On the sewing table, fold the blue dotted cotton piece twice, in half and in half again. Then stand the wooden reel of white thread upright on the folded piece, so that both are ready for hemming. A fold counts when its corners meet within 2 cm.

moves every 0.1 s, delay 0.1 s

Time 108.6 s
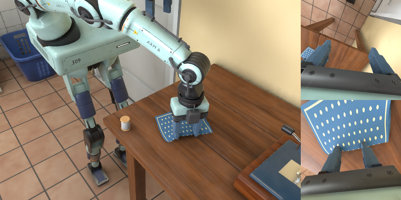C540 R525648381500600500598500520050e464563416 L505594474500600500559500581091e498502540

R501506498
hold
R500503499
R500498499
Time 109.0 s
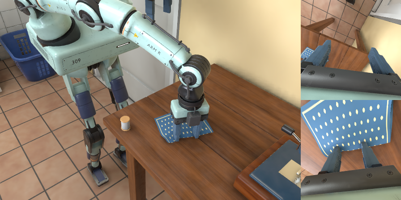C540 R525649381500600500598500522050e464565416 L505594474500600500559500581091e498502540

R500490498
R500482498500500500504
R501476499
R501476505500500500511
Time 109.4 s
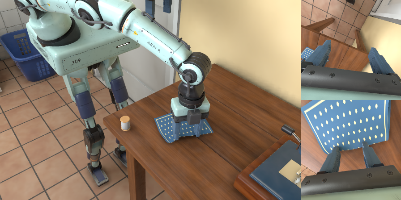C540 R525646380500600500598500522054e464564416 L505594473500600500559500581091e498502540

R501478513
R502480525500499500512
R503482536
R504484548500499500511
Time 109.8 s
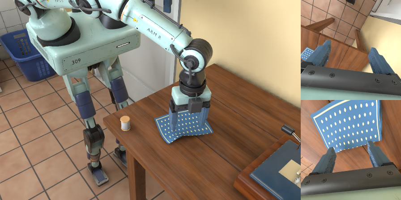C540 R526640383500600500598500522077e463557417 L505594474500600500559500581091e498502540

R504486558
R503489553
R502493536
hold
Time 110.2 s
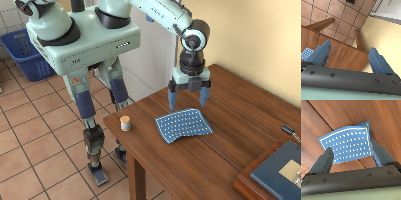C540 R527634402500600500597500523088e463545423 L505594474500600500559500581091e498502540

hold
hold
hold
R498503478500497500487
R496507456500494500475
